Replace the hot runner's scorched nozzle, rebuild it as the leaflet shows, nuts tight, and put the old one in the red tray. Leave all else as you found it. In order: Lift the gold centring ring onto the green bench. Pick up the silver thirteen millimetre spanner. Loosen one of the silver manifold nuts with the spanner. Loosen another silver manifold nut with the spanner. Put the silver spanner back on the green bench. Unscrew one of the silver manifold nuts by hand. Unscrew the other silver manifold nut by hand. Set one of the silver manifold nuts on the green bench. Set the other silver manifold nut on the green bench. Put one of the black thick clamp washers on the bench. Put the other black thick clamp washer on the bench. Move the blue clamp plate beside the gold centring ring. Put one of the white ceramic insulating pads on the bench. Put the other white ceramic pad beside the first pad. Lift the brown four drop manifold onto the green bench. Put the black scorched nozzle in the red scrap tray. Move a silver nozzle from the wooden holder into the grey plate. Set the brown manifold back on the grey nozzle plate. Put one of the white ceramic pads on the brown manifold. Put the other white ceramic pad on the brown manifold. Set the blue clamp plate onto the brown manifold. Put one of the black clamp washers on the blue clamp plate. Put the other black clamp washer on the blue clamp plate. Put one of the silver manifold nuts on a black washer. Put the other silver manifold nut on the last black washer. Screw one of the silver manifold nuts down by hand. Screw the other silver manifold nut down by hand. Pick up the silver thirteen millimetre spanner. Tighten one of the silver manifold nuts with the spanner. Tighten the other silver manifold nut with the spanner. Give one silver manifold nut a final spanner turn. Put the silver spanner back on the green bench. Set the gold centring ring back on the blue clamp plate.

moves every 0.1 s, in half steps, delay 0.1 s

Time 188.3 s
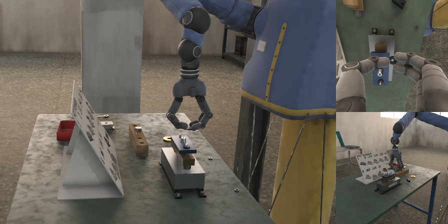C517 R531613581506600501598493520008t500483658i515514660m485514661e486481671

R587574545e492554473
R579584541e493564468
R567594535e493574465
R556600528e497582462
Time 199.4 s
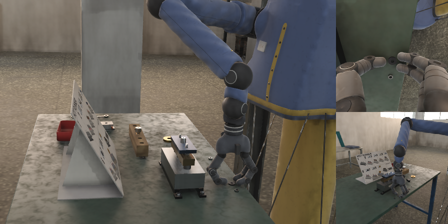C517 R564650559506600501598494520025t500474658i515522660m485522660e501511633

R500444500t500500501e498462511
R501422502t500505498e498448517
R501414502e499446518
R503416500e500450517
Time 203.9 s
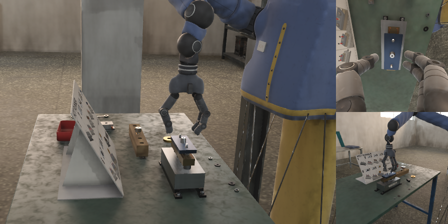C517 R522606565500600500598500520062t500455677i515539678m485539678e493477662

R503498498
hold
hold
hold
R502514499
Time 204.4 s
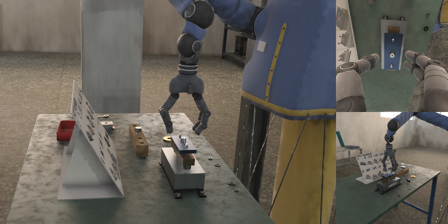C517 R522606565500600500598500520067t500454677i515544678m485544678e493477661

R503530498
R503544498
R502548499
R503540500
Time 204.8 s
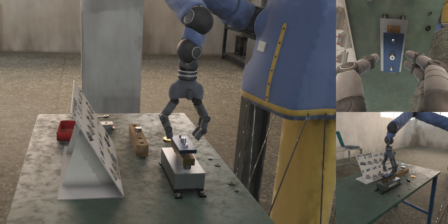C517 R522612565500600500598500520067t500454677i515544678m485544678e492481660

R503524500
R504508499
R504502499
hold
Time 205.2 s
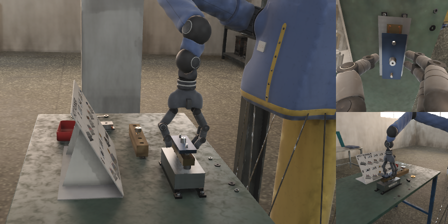C517 R522618565500600500598500520067t500454677i515544678m485544678e491485658

Rt500504500i500496500m500496500
Rt500505500i500495500m500495500
Rt500505500
Rt500505500i500495500m500495500
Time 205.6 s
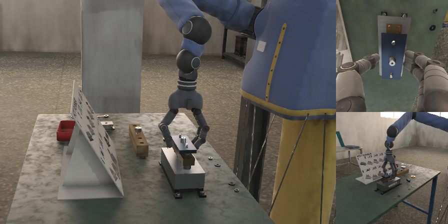C517 R522618565500600500598500520064t500456677i515542678m485543678e491485658

Rt500505500i500495500m500495500
Rt500505500m500495500
Rt500501500i500500501m500499500
Rt500511497i500492498m500492498
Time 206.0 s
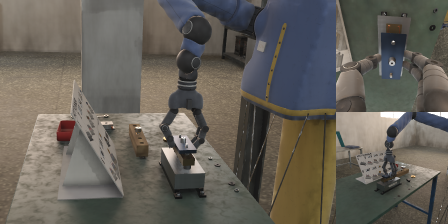C517 R522618565500600500598500520051t500463676i515537678m485537678e491485658

Rt500523493i500483496m500483496
Rt500531489i500476493m500476493
Rt500529490
Rt500530489i500475493m500475493
Rt500529490
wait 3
R503494500
R503488500
R502480499
R502466499
R503458500e508474504
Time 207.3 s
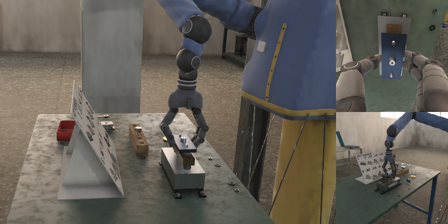C517 R522617565500600500598500520050t500465676i515537678m485537678e491484659

R503456500
R503464500
R503476500
hold
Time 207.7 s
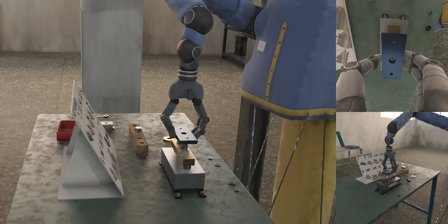C517 R522610565500600500598500520050t500465676i515537678m485537678e492479660

hold
hold
R502484503
R501474512
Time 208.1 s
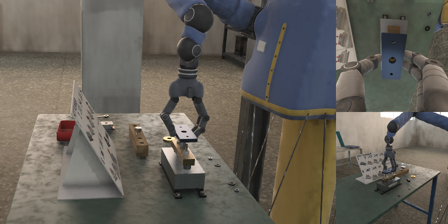C517 R522609565500600500598500520050t500465676i515537678m485537678e492479661

R498470537
R494478562
R491490584e471492567
R490504593e469498571
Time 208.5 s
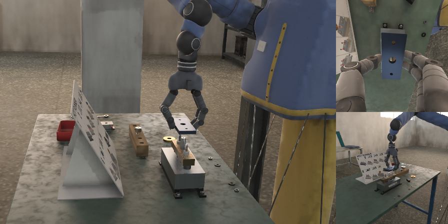C517 R522605572500600500598500520050t500465676i515537678m485537678e490476668

R491516597e467504575
R491522594e468508574
R491526594e470516570
R492528592e472518569
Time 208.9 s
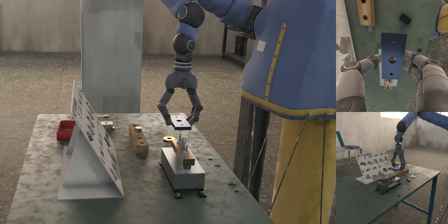C517 R519609595500600499598500520049t500465676i515537678m485537678e483475684

R493532590e472522569
R493532590e474522572
R492536592e475526574
R491536587e479530568
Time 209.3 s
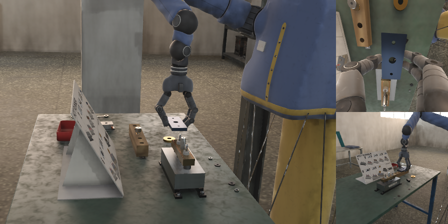C517 R517617614500600499598500520049t500465676i515537678m485537678e477479699

R491540587e479530571
R494540588e481532572
R494542588e483536573
R494546585e484536575
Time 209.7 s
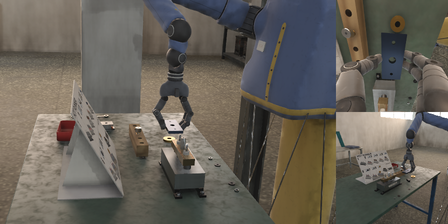C517 R515627633500600499598500520049t500465676i515537678m485537678e473485714

R492548579e488538567
R494550575e488544564
R496548561e490546553
R499544541e493540533
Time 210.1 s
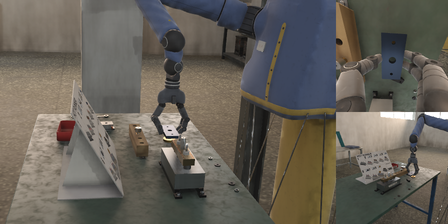C517 R513639650500600500598500520049t500465676i515537678m485537678e470493728

R499530518
R501518504
R502506499
hold
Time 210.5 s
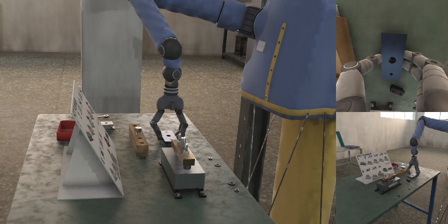C517 R513645653500600500598500520049t500465676i515536678m485537677e469500732

hold
R504504499t500515496i500487497m500487497
Rt500501500i500499500m500499500
Rt500499500i500501500m500501500
Rt500498500i500503500m500503500
Rt500497500i500504500m500504500
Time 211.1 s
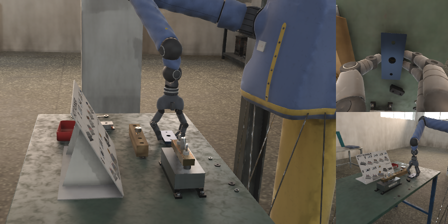C517 R513645653500600500598500520053t500462676i515538678m485538677e469500732

Rt500492500i500508500m500508500
Rt500492500i500510500m500509500
Ri500510501m500509501
Ri500507501m500507501
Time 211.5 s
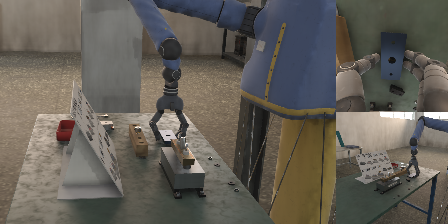C517 R513646653500600500598500520066t500455676i515543677m485544677e469500732

Ri500505501
hold
hold
R503478500i500502501m500501501
R503456500
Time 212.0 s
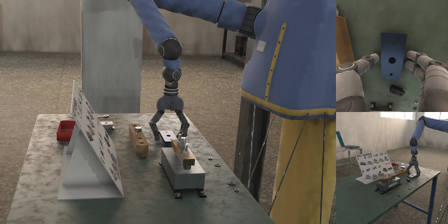C517 R513646653501600500598500520073t500453676i515549678m485549678e469500732

R503444498i500497500m500497500
R503448498i500495499m500496499e513456510
R503466498m500496499e510472503
Ri500498500e504490502
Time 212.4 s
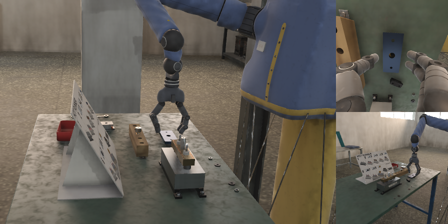C517 R513636653500600499598500520072t500453676i515548678m485548678e471493734

hold
R500498500
hold
Rt500493503i500506502m500506502
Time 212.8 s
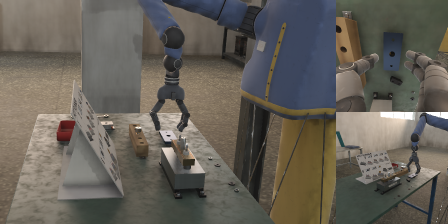C517 R513635653500600500598500520070t500453676i515546678m485546678e471491734

Rt500482504i500521503m500520503
Rt500464502i500532502m500529502
Rt500464498i500531499m500536498
Ri500521497
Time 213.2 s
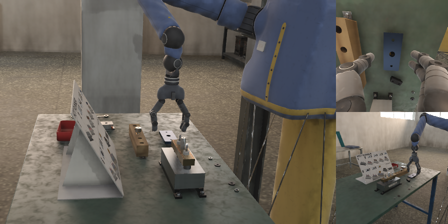C517 R513635653500600500598500520097t500440680i515560681m485559681e471491734

Ri500514497m500514497
Rt500496499
Rt500498499i500504499
R503496498t500503500i500496500m500496500
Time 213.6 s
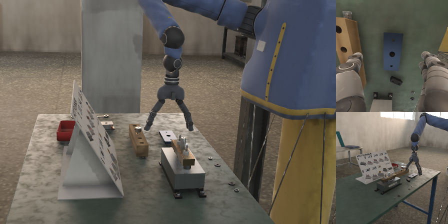C517 R513635653500600500598500520152t500410677i515589679m485589678e471491735

R505490484t500512500i500488500m500488500
R507482462i500489500m500488500
R509470433502500499500t500510499i500490499m500489499
R511460409t500507499i500490499m500489499
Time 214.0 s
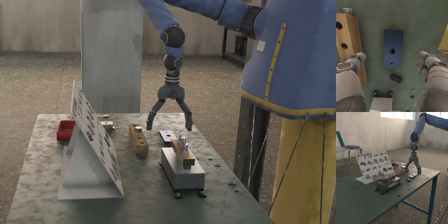C517 R513633650500600500598500520138t500419677i515580679m485579678e471490731

R512454393t500506500i500489500m500488500e512474413
R513454388t500506500i500488500m500487500e515472411
R514454386500500497500t500507500i500488500m500487500e518476414
R514458386t500508500i500488500m500487500e519484416
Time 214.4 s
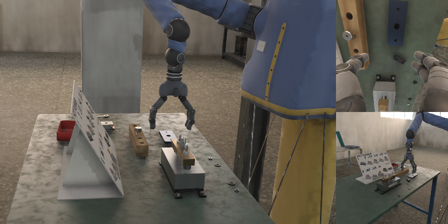C517 R515626632501600501598499520119t500426677i515568678m485567678e474484712

R514460386t500508500i500488500m500487500e522488413
R513462385499500498500t500509500i500488500m500487496e523490415
R515466384t500509500i500488495m500488491e526494412
R515472381499500498500t500510500i500488490m500486484e528500411
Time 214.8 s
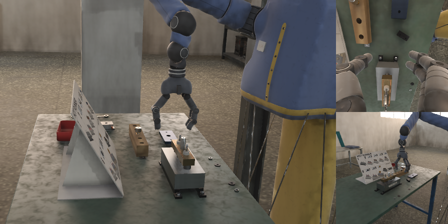C517 R517616605503600501598497520090t500437677i515552678m485548677e478480693

R515486384499500498500t500510500i500486484m500488487e530510407
R512502393t500510499i500489487m500490492e528518414
R510520424t500511491i500490492m500491497
R507530460t500512486i500491498m500494499
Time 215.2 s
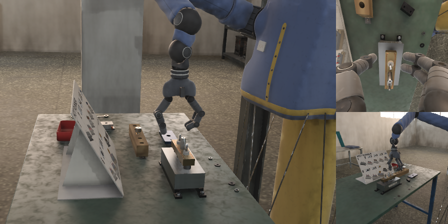C517 R519614581504600502598495520061t500450677i515534663m485531661e485481673

R503520488t500512484i500494499m500495499
Rt500511490i500495500m500495500
Rt500508495i500495500m500495500
R503498500t500506499
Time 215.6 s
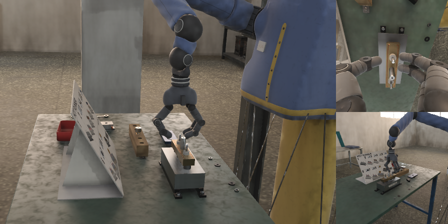C517 R520618576504600501598496520037t500466660i515525660m485524660e486484668

Rt500505500i500497500
Rt500506500
R503504498t500503500
R503516498t500501500
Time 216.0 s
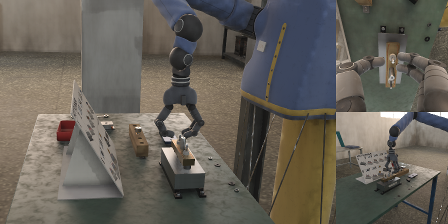C517 R520618576504600501598496520025t500473659i515521660m485521660e486484669

R502526499i500499500
R503526500t500503499i500498499m500498499
R503520500t500501500i500499500m500499500
R502508499500500500500t500503500i500501500m500501500
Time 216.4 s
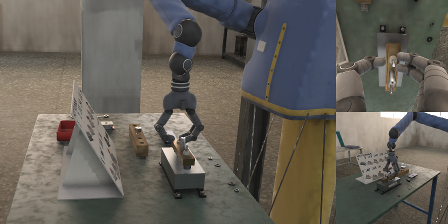C517 R520622576504600501598496520024t500475659i515521660m485521660e485488667

R502500499
hold
Rt500505500i500495500m500495500
Ri500495500m500495500
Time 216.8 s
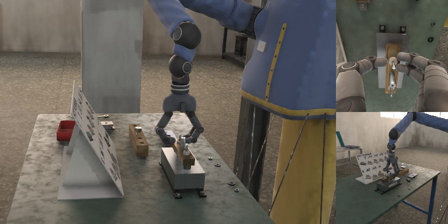C517 R520624576504600501598496520021t500478658i515521660m485521660e485489667

Rt500504500i500495500m500495500
Rt500503500i500495500m500495500
Rt500503500i500495500m500495500
Rt500498500i500495500m500501500
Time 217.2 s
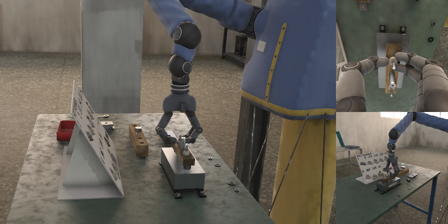C517 R520624576504600501598496520011t500482658i515515660m485516660e485489667

Ri500495500
Ri500495500
Rt500501500i500500499m500499500
Rt500503499i500499499m500497499
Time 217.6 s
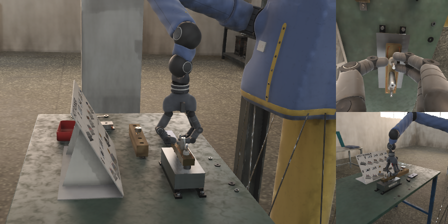C517 R520624576504600501598496520011t500481658i515511660m485517660e485489667

Rt500504499
hold
Rm500497499
R502490499i500498499
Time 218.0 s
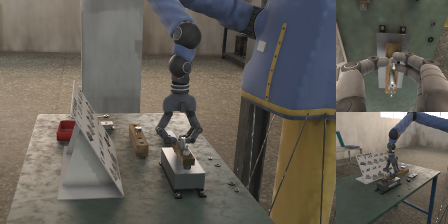C517 R520624576504600501598496520008t500483658i515511660m485516660e485489667

R503478500
R504462499
R504454499e508470507
R504458499
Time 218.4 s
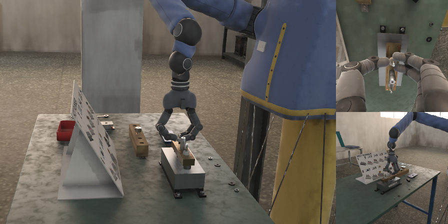C517 R520620576504600501598496520007t500483658i515510660m485515660e485486668

R503468498
R503484498
hold
hold
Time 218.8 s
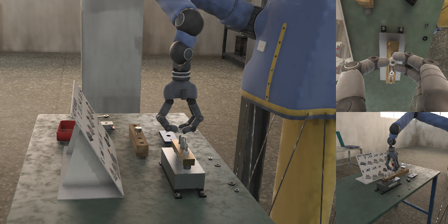C517 R520613576504600501598496520007t500483658i515510660m485515660e486481670

R503498500
R506494501
R517482502
R535480506
